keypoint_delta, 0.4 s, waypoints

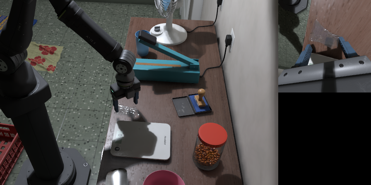R -50 895 844, 0 100 0, 86 0 51, 79. Camera 1759, 0 70 72, 100 0 0

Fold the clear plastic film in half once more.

R499507501494499490506499509
